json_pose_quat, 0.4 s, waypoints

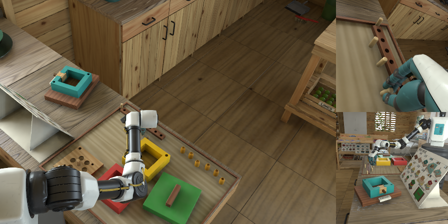R 518 -516 46, 0 0 -100, 99 -16 0, 5, tips 15 35 125, 24 54 127, 7 55 126, -10 40 66, -21 39 60. Base. Camera -510 -270 1288, 65 -23 -72, -23 -97 10
{"arm": {"position": [0.518, -0.516, 0.046], "rotation": [0.003, 0.760, 0.650, 0.000], "gripper": 0.005, "thumb": [0.015, 0.035, 0.125], "index": [0.024, 0.054, 0.127], "middle": [0.007, 0.055, 0.126], "ring": [-0.010, 0.040, 0.066], "little": [-0.021, 0.039, 0.060]}, "base": [0.000, 0.000, 0.000]}

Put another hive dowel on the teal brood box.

{"arm": {"position": [0.518, -0.516, 0.073], "gripper": 0.000, "thumb": [0.016, 0.046, 0.121], "index": [0.023, 0.048, 0.124], "middle": [0.006, 0.051, 0.123], "ring": [-0.010, 0.040, 0.063], "little": [-0.020, 0.039, 0.056]}}
